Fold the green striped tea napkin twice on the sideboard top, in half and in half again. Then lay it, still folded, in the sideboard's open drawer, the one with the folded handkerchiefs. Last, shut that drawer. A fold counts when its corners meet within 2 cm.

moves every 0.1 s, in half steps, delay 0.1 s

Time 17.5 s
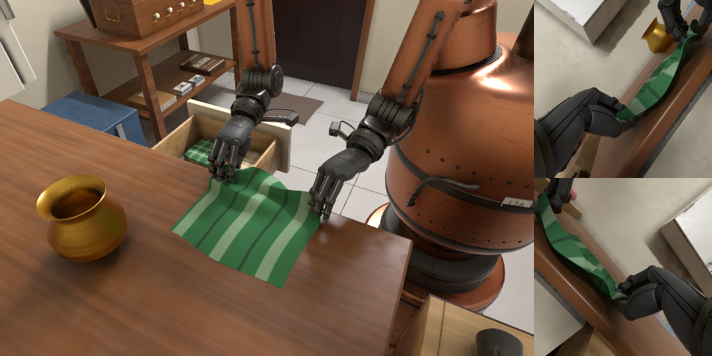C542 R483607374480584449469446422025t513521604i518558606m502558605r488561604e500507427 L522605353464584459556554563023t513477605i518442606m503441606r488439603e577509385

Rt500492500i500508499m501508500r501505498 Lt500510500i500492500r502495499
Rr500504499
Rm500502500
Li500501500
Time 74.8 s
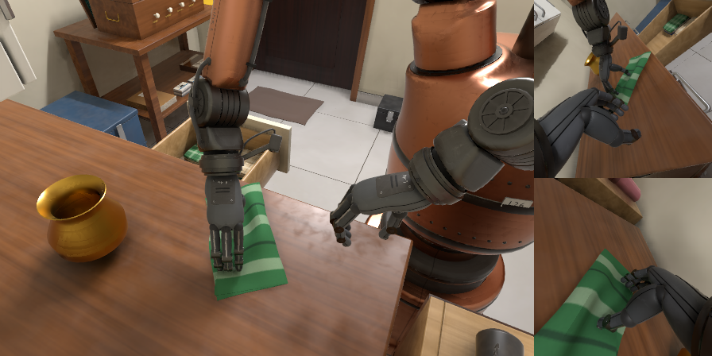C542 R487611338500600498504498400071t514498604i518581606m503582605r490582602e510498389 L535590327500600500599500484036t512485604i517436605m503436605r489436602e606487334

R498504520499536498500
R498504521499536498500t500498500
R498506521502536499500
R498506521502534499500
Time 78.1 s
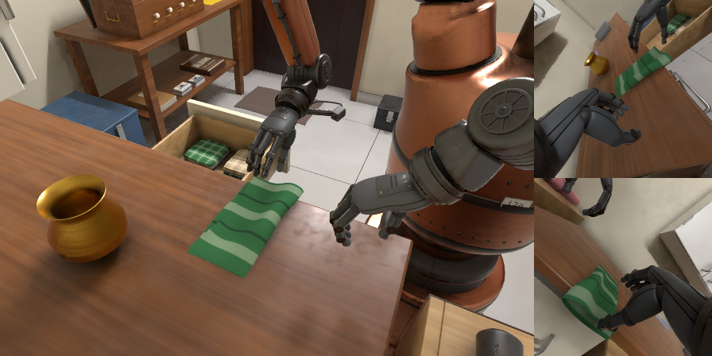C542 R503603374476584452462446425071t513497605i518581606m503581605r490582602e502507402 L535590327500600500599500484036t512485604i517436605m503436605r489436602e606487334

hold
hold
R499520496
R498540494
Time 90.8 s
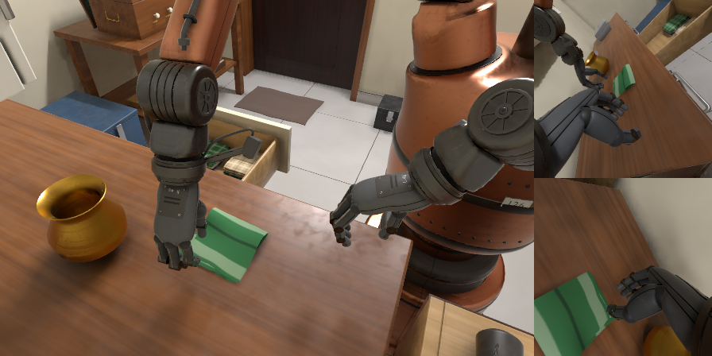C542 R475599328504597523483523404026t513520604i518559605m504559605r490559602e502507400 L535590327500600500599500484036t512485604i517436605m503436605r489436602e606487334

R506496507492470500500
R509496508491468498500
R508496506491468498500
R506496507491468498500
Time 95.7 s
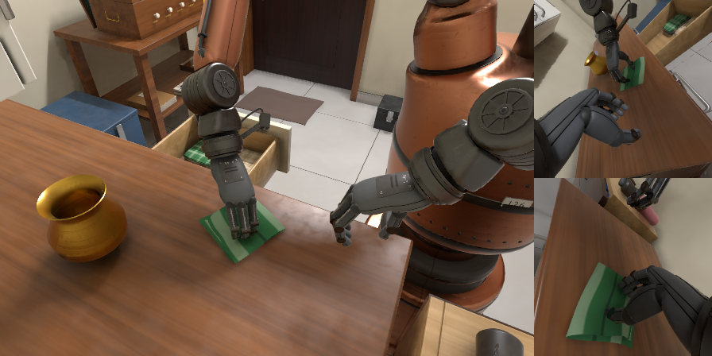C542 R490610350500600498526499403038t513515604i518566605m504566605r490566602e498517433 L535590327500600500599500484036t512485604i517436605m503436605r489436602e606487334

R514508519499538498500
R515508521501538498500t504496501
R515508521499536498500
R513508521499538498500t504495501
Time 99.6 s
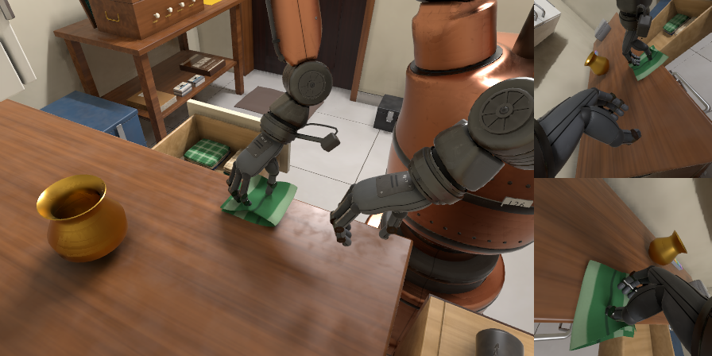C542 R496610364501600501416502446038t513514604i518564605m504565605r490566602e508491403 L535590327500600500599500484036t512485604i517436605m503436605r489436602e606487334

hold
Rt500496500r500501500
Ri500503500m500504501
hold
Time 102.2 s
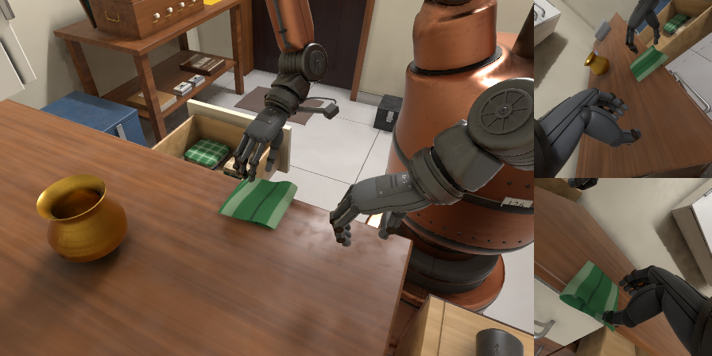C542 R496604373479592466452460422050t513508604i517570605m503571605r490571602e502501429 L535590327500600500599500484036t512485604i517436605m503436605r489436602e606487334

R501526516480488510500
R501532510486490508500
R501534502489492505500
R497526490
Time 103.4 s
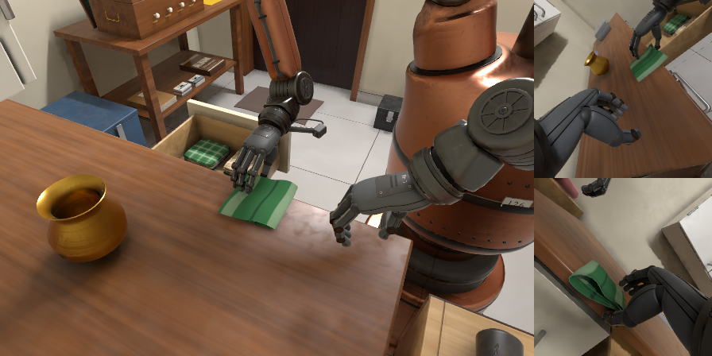C542 R494609371476584451463446425050t513508604i517570605m503571605r490571602e499511431 L535590327500600500599500484036t512485604i517436605m503436605r489436602e606487334

R501482498
hold
R500496500
hold
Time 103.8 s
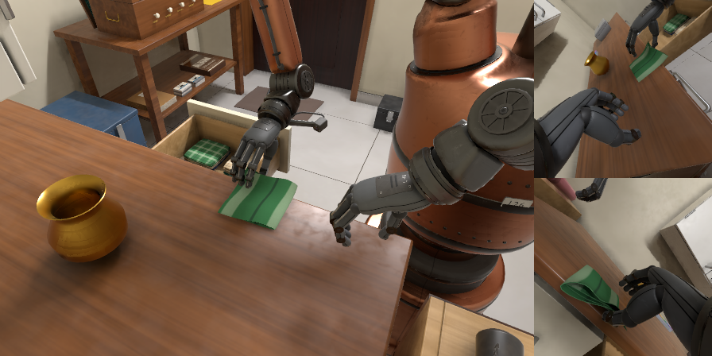C542 R494606370476584451463446425050t513508604i517570605m503571605r490571602e500509430 L535590327500600500599500484036t512485604i517436605m503436605r489436602e606487334

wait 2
Rt500505500i500496500m500497500r500497500
Rt500506500i500494500m500495500r500495500
Rt500506500
Rt500505500i500495500m500495500r500495500
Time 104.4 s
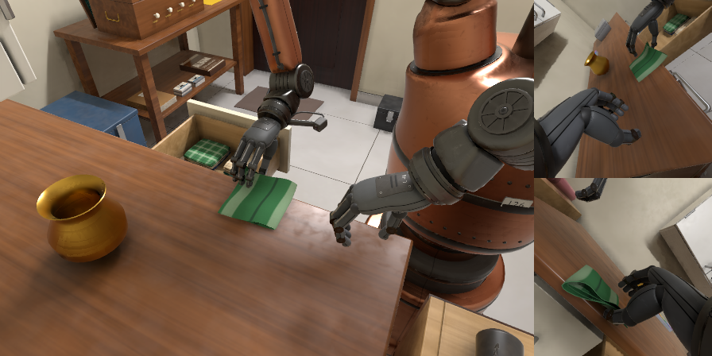C542 R494606370476584451463446425040t513513604i517565605m503567605r490567602e500509430 L535590327500600500599500484036t512485604i517436605m503436605r489436602e606487334

Rt500504500i500495500m500496500r500495500
Rt500504500m500496500r500495500
Rt500503500i500496500m500496500r500494500
Rt500504500i500496500m500496500r500494500
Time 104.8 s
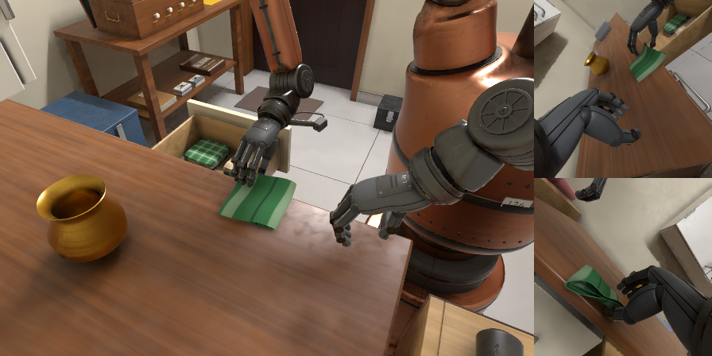C542 R494606370476584451463446425031t513517604i517560605m503562605r490561603e500509430 L535590327500600500599500484036t512485604i517436605m503436605r489436602e606487334

Ri500496500m500496500r500494500
Rt500504500i500496500m500496500r500494500
Rt500504500i500496500m500496500r500494500
Rt500504500i500496500m500496500r500494500
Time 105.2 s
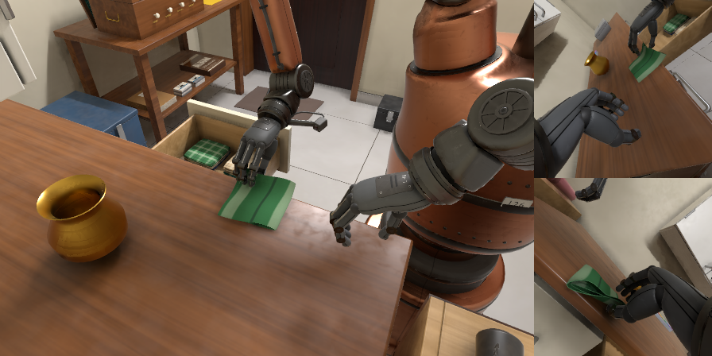C542 R494606370476584451463446425022t513521604i517555605m503557605r490553603e500509430 L535590327500600500599500484036t512485604i517436605m503436605r489436602e606487334

Rt500504500i500496500m500496500r500494500
Rt500504500i500496500m500496500r500494500
Rt500504500i500496500m500496500r500494499
Rt500504500i500496500m500496500r500494499
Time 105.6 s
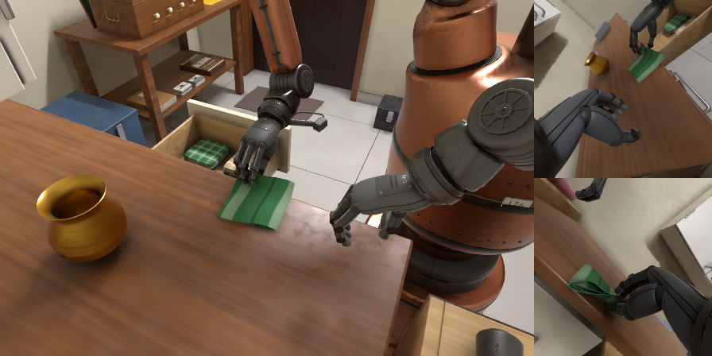C542 R494606370476584451463446425014t513525604i517551605m503553605r490547603e500509430 L535590327500600500599500484036t512485604i517436605m503436605r489436602e606487334

Rt500504500i500496500m500496500r500494500
Rt500504500i500496500m500496500
Rt500505500i500495500m500496500r500495500
Rt500505500i500495500m500495500
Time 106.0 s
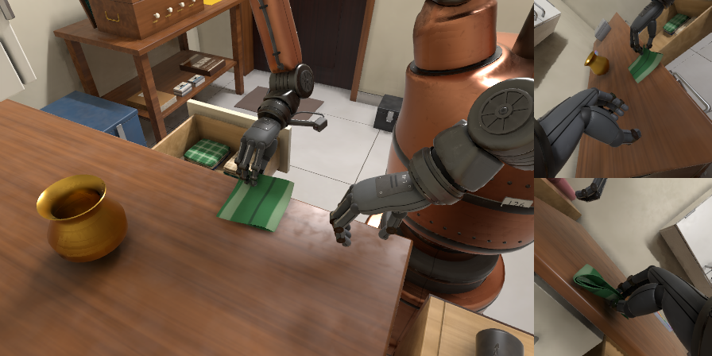C542 R494606370476584451463446425005t513529605i517546606m503548605r490541603e500509430 L535590327500600500599500484036t512485604i517436605m503436605r489436602e606487334

Rt499505500i500495500m500495500
Rt499507499i500493498m500495500
Rt499508499i500492498m500495500
Rt500504499i500495499m500495500
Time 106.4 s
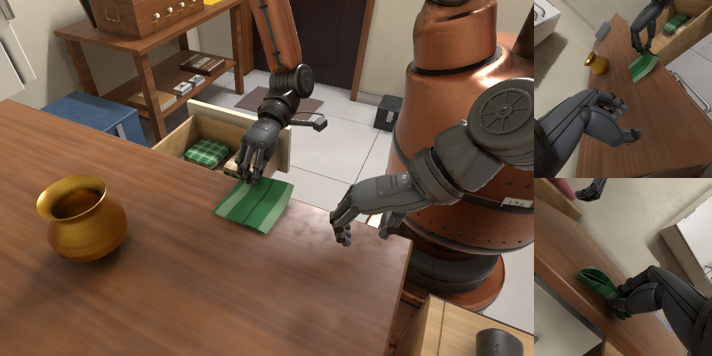C542 R494606370476584451463446425001t513529606i518544606m503542605r489539603e500509430 L535590327500600500599500484036t512485604i517436605m503436605r489436602e606487334

Rt501517494i499491497m500497498
Rt503532485i498482492m501492495
Rt506545474i497476487m501488493
Rt506544473i497475486m501488493
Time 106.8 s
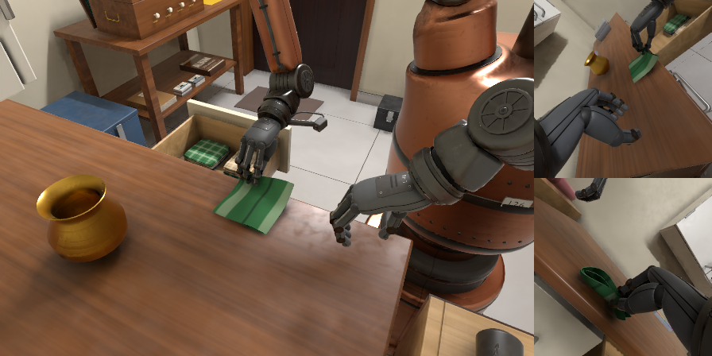C542 R494606370476584451463446425000t513530606i517542606m504541605r489539603e500509430 L535590327500600500599500484036t512485604i517436605m503436605r489436602e606487334

hold
hold
R497470505
R493442512502500499500
R483436526506500498500
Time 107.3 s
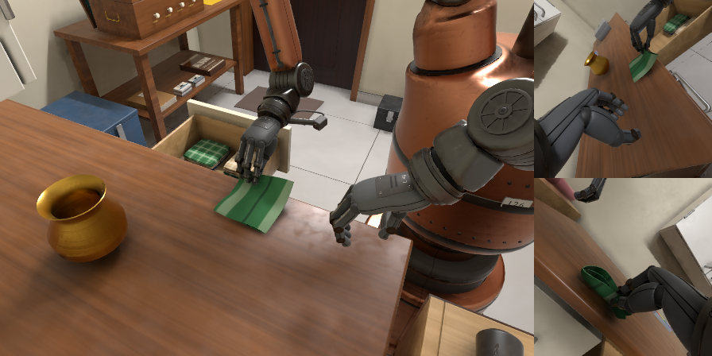C542 R493602371476584452463446425000t513531606i518542606m505542606r489539603e502502431 L535590327500600500599500484036t512485604i517436605m503436605r489436602e606487334

R470440538505500496500
R456452547507500496500
R441466555509500495500
R434484559509500495500
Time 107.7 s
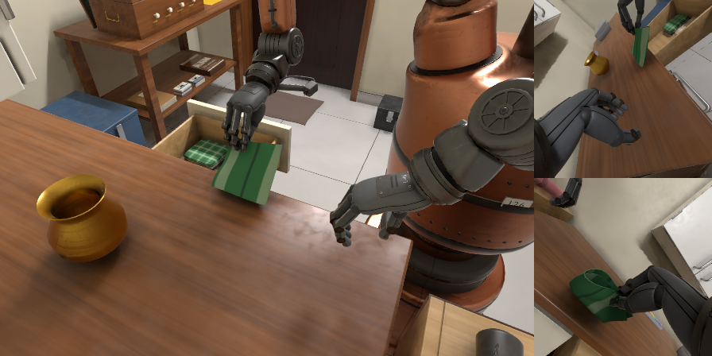C542 R486590380479587456461451422000t513531606i518543606m505542606r489539603e510487435 L535590327500600500599500484036t512485604i517436605m503436605r489436602e606487334

R430500565508500498500
R425514564508500498500
R424522560507500496500
R426530554505500496500
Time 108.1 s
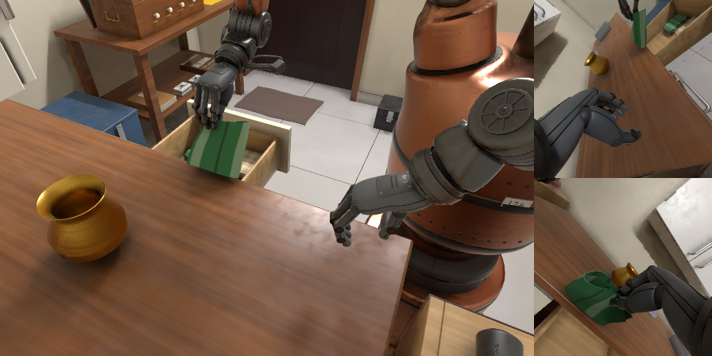C542 R470591395481590462460457419000t513531606i518543606m505542606r489539603e509489438 L535590327500600500599500484036t512485604i517436605m503436605r489436602e606487334

R428540547506500498500
R433552541508500498500
R443560534508502498500e474566510
R459568523506502498500
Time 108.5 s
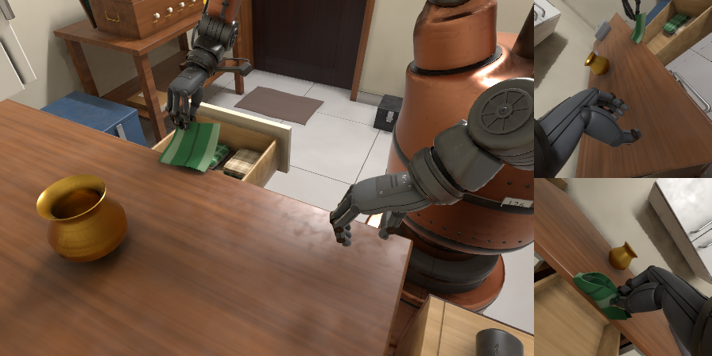C542 R455601405484593466459463417000t513531606i518543606m505542606r489539603e503503440 L535590327500600500599500484036t512485604i517436605m503436605r489436602e606487334

R471572515504500499500
R483564505
R490548501502500499500
R496524501
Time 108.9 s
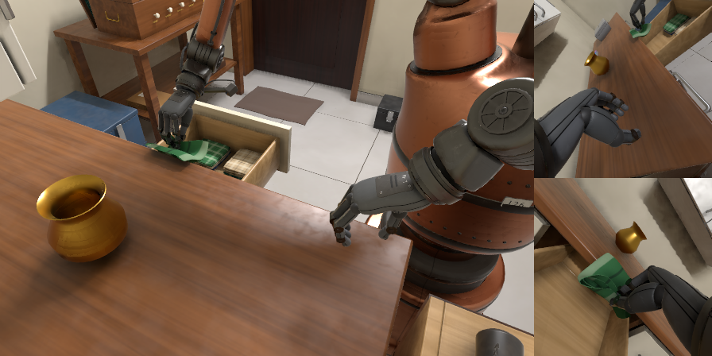C542 R449616408485594468459465416000t513531606i518543606m505542606r489540603e500516440 L535590327500600500599500484036t512485604i517436605m503436605r489436602e606487334

R500506500
hold
hold
hold
R509498516
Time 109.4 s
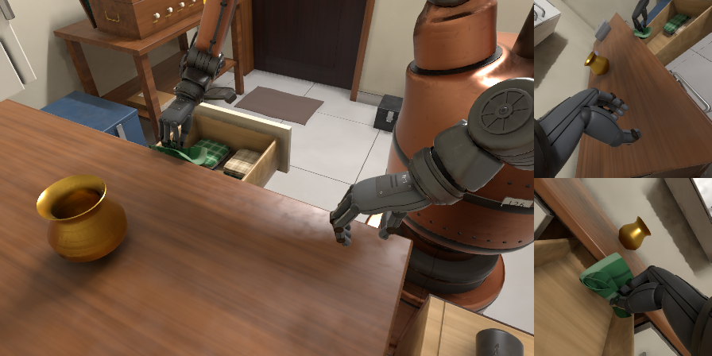C542 R449618408485594469459466416000t513531606i518543606m505542606r489540603e499517440 L535590327500600500599500484036t512485604i517436605m503436605r489436602e606487334

R516498533
R518500538
R518504538
R516506533
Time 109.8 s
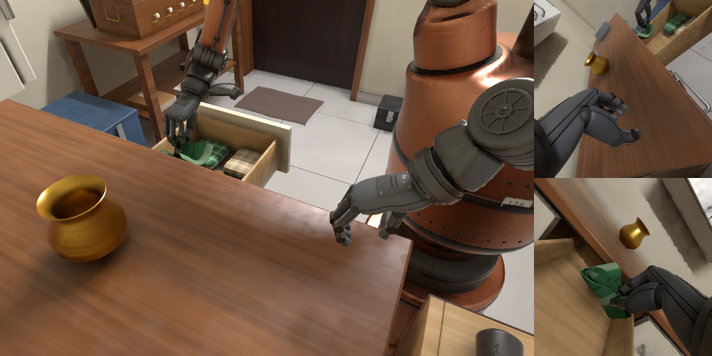C542 R452618415485594469459465416000t513531606i518543606m505542606r489540603e500517443 L535590327500600500599500484036t512485604i517436605m503436605r489436602e606487334

R515510529
R509506516
hold
hold
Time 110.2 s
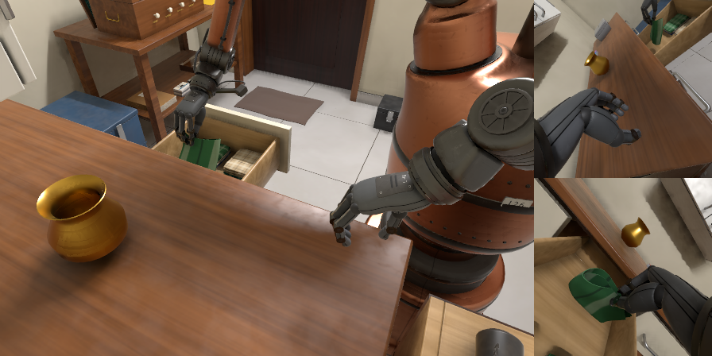C542 R455620420485594469459466416000t513531606i518543606m505542606r489540603e501518445 L535590327500600500599500484036t512485604i517436605m503436605r489436602e606487334

R500500500
hold
hold
hold
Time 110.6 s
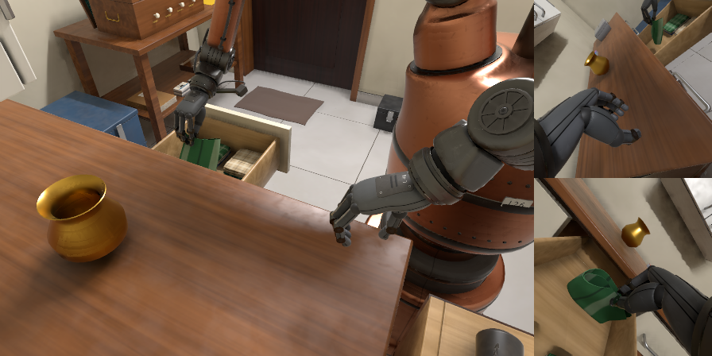C542 R454620420485594469459466416000t513531606i518543606m505542606r489540603e501518445 L535590327500600500599500484036t512485604i517436605m503436605r489436602e606487334

hold
hold
hold
hold
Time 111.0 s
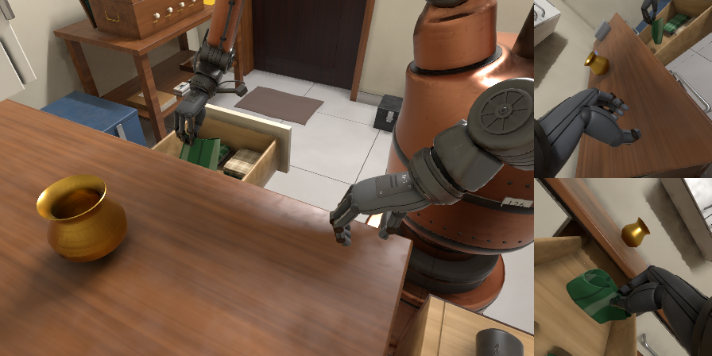C542 R454620420485594469459466416000t513531606i518543606m505542606r489540603e501518445 L535590327500600500599500484036t512485604i517436605m503436605r489436602e606487334

R488506474
R476516449499500502500
R475530445497500503500
R482538460496502501500
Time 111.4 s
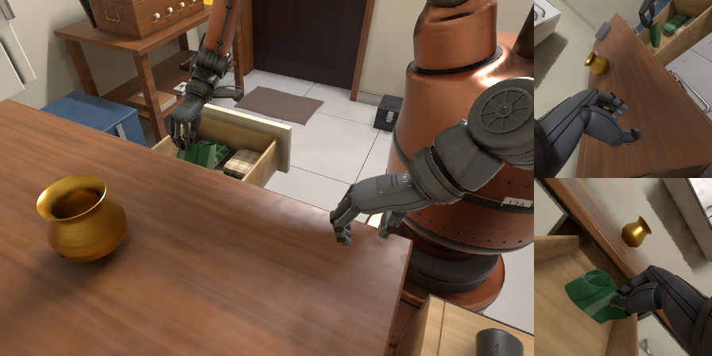C542 R451622413484593468459464416000t513531606i518543606m505542606r489540603e499522442 L535590327500600500599500484036t512485604i517436605m503436605r489436602e606487334

R492544481
R501544504502500499500
R508538520506500498500
R512534528508500498500
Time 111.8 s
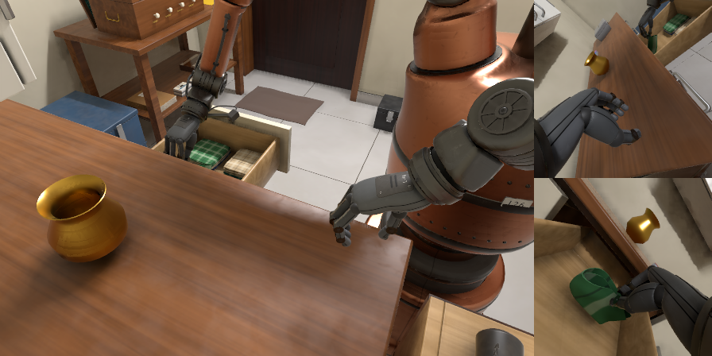C542 R449631410484593467459464416000t513531606i518543606m505542606r489540603e498530440 L535590327500600500599500484036t512485604i517436605m503436605r489436602e606487334

R515534529510500497500
R514534527509500495500
R512534526509500495500
R511534524510500497500
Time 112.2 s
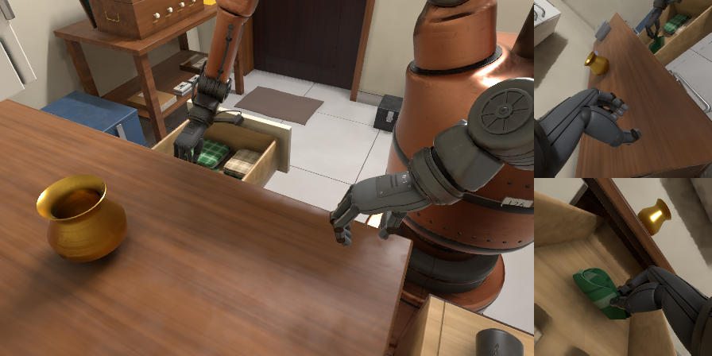C542 R452639416487595473458470414000t513531606i518543606m505542606r489540603e499535441 L535590327500600500599500484036t512485604i517436605m503436605r489436602e606487334

R510532518510500497500
R506528513507500496500
R504518507
hold
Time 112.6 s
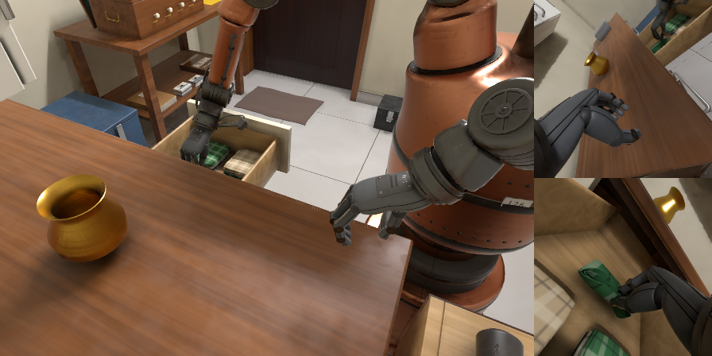C542 R455647420490597480457477413000t513531606i518543606m505542606r489540603e499540441 L535590327500600500599500484036t512485604i517436605m503436605r489436602e606487334

hold
hold
R501498502t505539477i497478488m500490493r500501500
R501496502t502520491i499496498m499502498r499510501
R504494505t500495499i500513501m500512500r499517500
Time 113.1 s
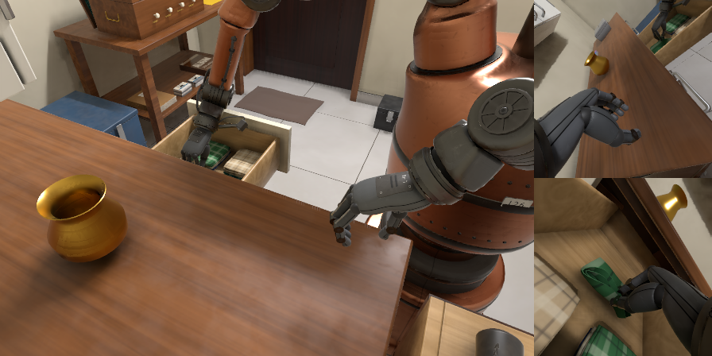C542 R455647421490597480457478413000t513532605i518543606m503542605r489541603e499540441 L535590327500600500599500484036t512485604i517436605m503436605r489436602e606487334

R504490507502500499500t500485499i500517500m501515500r500517500
R505486509t499481499i500519499m501516499r501510499e502482512
R505480509502500499500t499486500i500511499m500511500r501508499
R505470509504500499500t500495500i500503499m500505500
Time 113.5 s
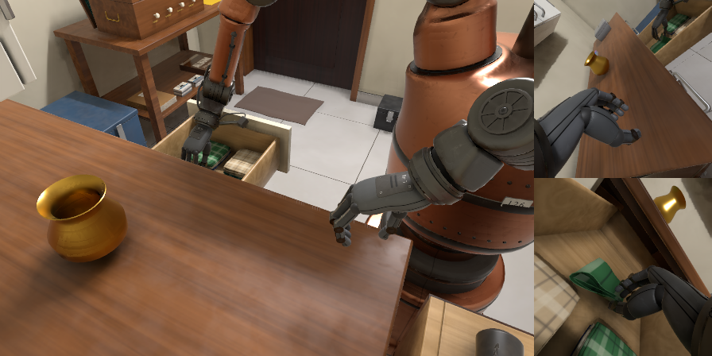C542 R456645422491598481457479412029t513519604i518561606m504559605r489558603e499536443 L535590327500600500599500484036t512485604i517436605m503436605r489436602e606487334

R502460508504500499500
R504456507503500497500
R504458507503500497500
R502466506
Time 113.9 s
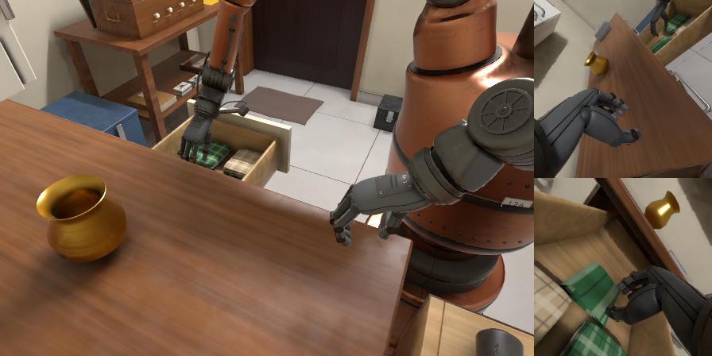C542 R457637424492598483457481412033t513516604i518562605m503562605r489562602e499528443 L535590327500600500599500484036t512485604i517436605m503436605r489436602e606487334

R501478504
R502490501
R500496500
hold
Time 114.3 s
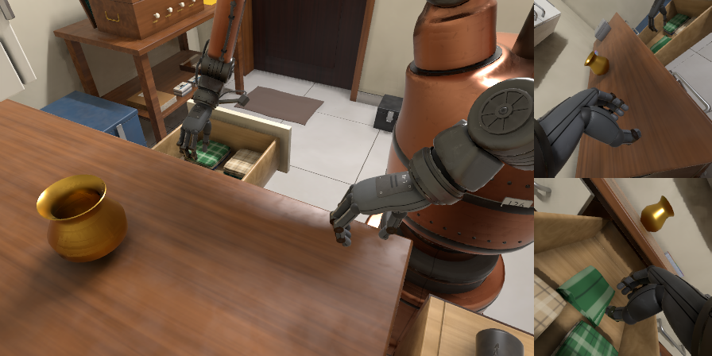C542 R457632425492598484457482412033t513517604i518562605m503562605r489562602e499523443 L535590327500600500599500484036t512485604i517436605m503436605r489436602e606487334

hold
R509468510491502505500t500505500i500495500m500495500r500494500
R517438522480504510500
R527432540473506514500t500505500m500495500
R535438552469508516500t500504500i500495500m500495500r500496500
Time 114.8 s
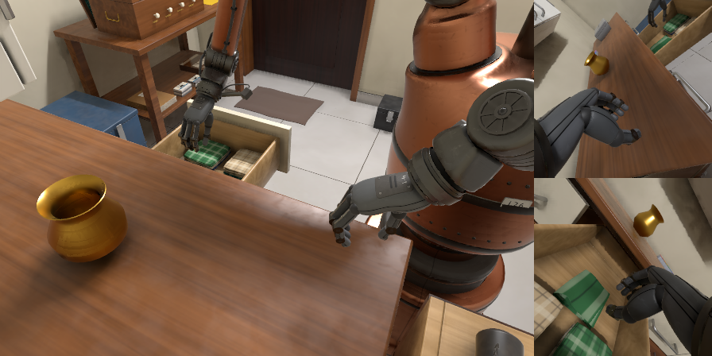C542 R459623428487596475456472415025t513520604i518558605m504558605r489557602e502517449 L535590327500600500599500484036t512485604i517436605m503436605r489436602e606487334

R541450567467508516500t500504500m500496500
R548462577469508516500t500502500i500498500m500499500
R556480581470508517500t500508498i500496499m500498499
R559494587470510517500t500502500i500499500m500499500
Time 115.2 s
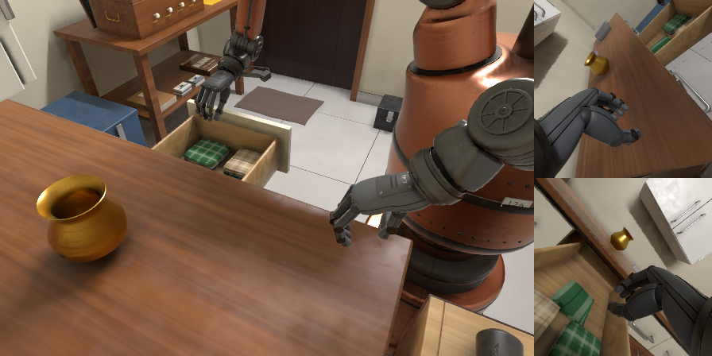C542 R467614440475587457456450425017t513524604i518554605m504554605r489554602e508516460 L535590327500600500599500484036t512485604i517436605m503436605r489436602e606487334

R556504590472510517500t500507498i500495499m500497499
R552512589474508516500t501514496i499492498m500495499
R545534580477508515500t500498501i500501501m500500501
R535558567483506512500i500504501m500502501
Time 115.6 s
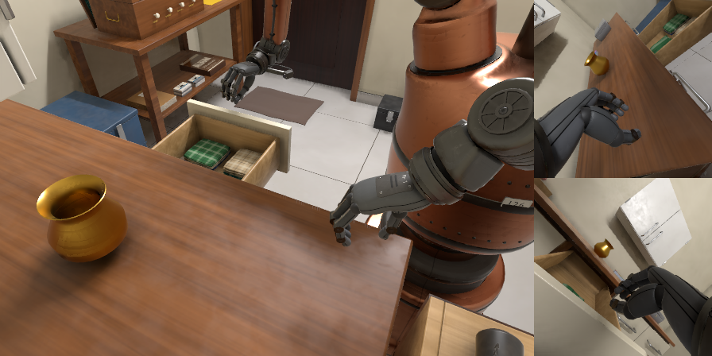C542 R481614461459570441460428443002t513535602i517548604m504550604r489554602e520535478 L535590327500600500599500484036t512485604i517436605m503436605r489436602e606487334

R518572538490504507500
R506574513
R494554487500500500500
R488530472e502522491
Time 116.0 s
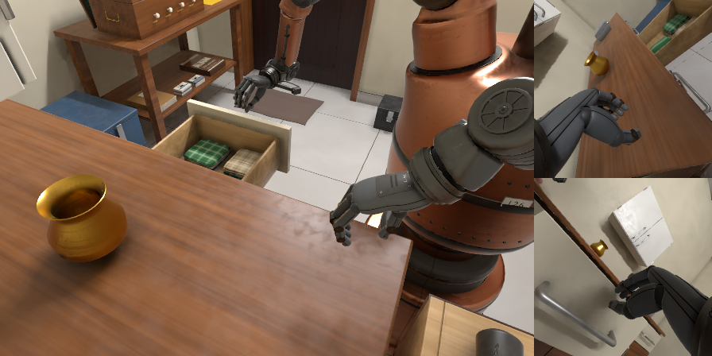C542 R484629468455564438462423449014t513526605i518553605m504553605r489554602e526554479 L535590327500600500599500484036t512485604i517436605m503436605r489436602e606487334

R490512480
R498502494
hold
R500500500
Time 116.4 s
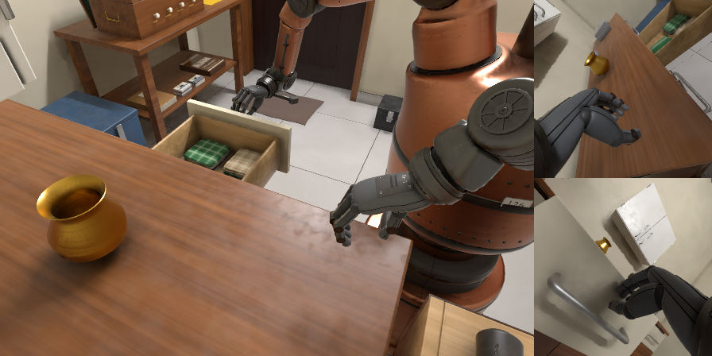C542 R483632464455564438462423448014t513526605i518553605m504553605r489554602e526555479 L535590327500600500599500484036t512485604i517436605m503436605r489436602e606487334

hold
R499500498
R495500491
R493500483
R489500476
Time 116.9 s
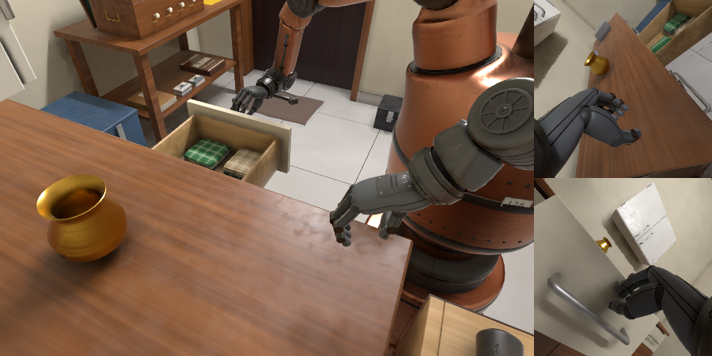C542 R482632463455564438462423448014t513526605i518553605m504553605r489554602e526555478 L535590327500600500599500484036t512485604i517436605m503436605r489436602e606487334

R487500471
R482500460
R479500452
R475500445i500502501
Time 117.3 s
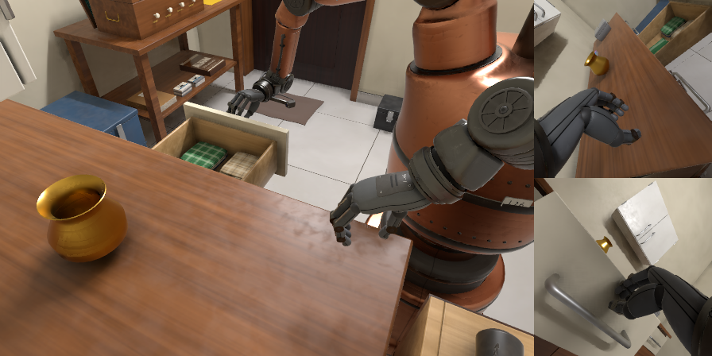C542 R479632458454564438462423448013t513526605i518552605m503552605r489554602e523553476 L535590327500600500599500484036t512485604i517436605m503436605r489436602e606487334

R471500438m500502501
R469500430i500503501
R468500428
R468500428m500502501
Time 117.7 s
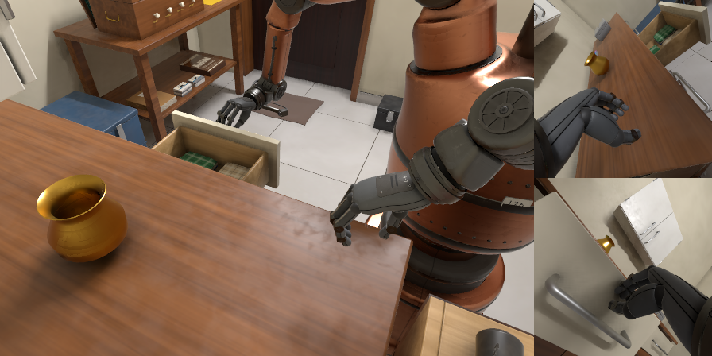C542 R472632443454564438462423448013t513526605i517551605m503552605r489554602e516550470 L535590327500600500599500484036t512485604i517436605m503436605r489436602e606487334

R468500428i500504501
R467500426m500502501
R467500426
R468500428i501504501m500502500
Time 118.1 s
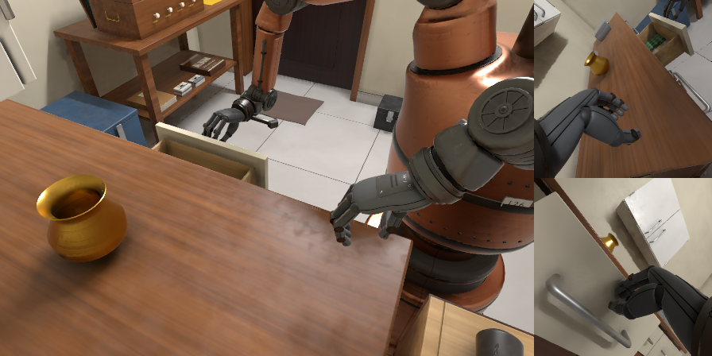C542 R466632431454564438462423448014t513526605i517552605m503553606r489554602e512550465 L535590327500600500599500484036t512485604i517436605m503436605r489436602e606487334

R470500430e483502470
R471498431i501504501e486500473
R473498437
R474498443
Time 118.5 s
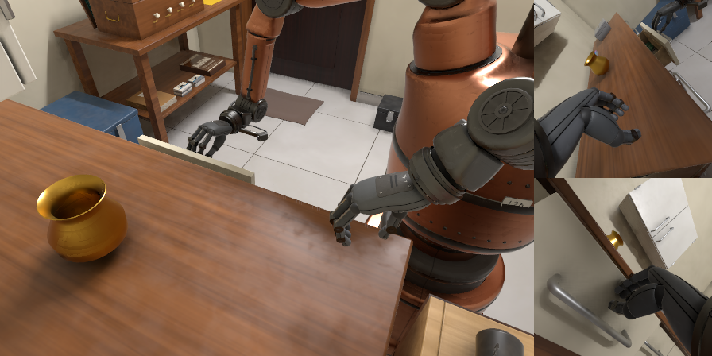C542 R458632415454564438462423448014t513526605i518552605m503553605r489554602e507550457 L535590327500600500599500484036t512485604i517436605m503436605r489436602e606487334

R479500450
R480500456i500505501
R484498461
R488498466
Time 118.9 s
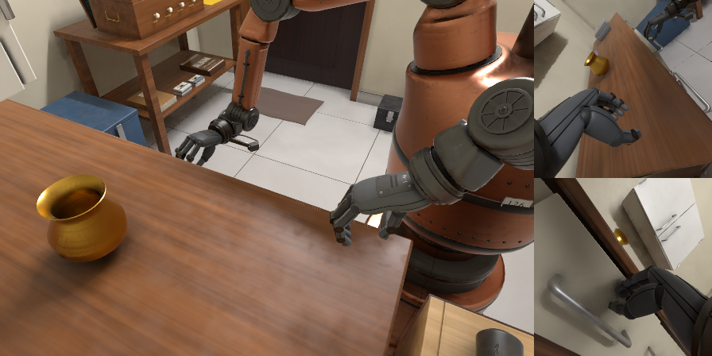C542 R453632405454564438462423448015t513526605i518553605m503554605r489554602e505551452 L535590327500600500599500484036t512485604i517436605m503436605r489436602e606487334

R489500472
R491500478
R492498481m500500501
R493498485i500504500m500499500
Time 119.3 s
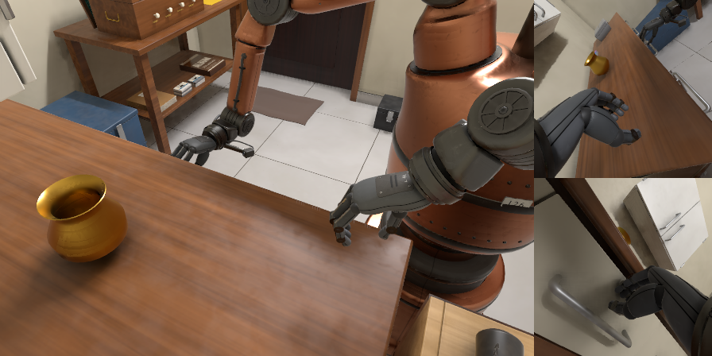C542 R451632400454564438462423448015t513526605i518553606m503554605r489554602e504551449 L535590327500600500599500484036t512485604i517436605m503436605r489436602e606487334

R496500487
hold
hold
R504500507i501507502
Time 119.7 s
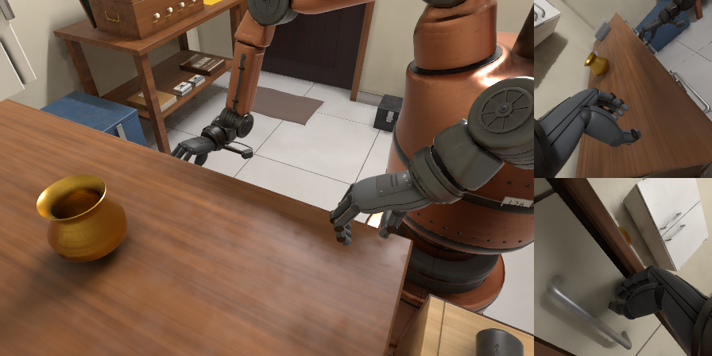C542 R451632400454564438462423449013t513526605i517551604m503551605r489554602e504552449 L535590327500600500599500484036t512485604i517436605m503436605r489436602e606487334

R513498523m500503501
R522490546i501504501m500501500
R526484559i500497500
R518490540i499495499
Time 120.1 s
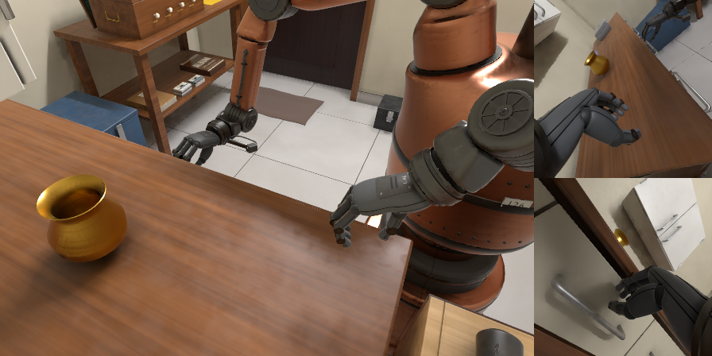C542 R455630408454564438462423448017t513526605i518558606m503554605r489554602e505548454 L535590327500600500599500484036t512485604i517436605m503436605r489436602e606487334

R508496512
hold
R500500500
R502498506501500498500t500494500i500506500m500506500r500506500
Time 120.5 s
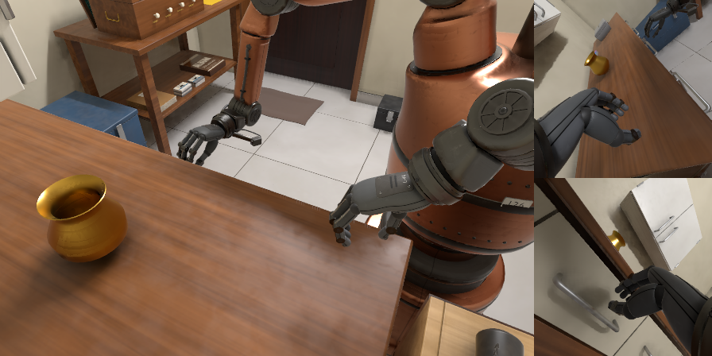C542 R456630409454564438462423448015t513526605i517553605m503553605r489554602e506548455 L535590327500600500599500484036t512485604i517436605m503436605r489436602e606487334

R515484523505500496500t500482500i500518500m500516500r500513500
R532468543509500495500t500478500i500521500m500521500r500520500
R540460555510500493500i500516500e508432535
R541458554510500491500r500510499e512428534
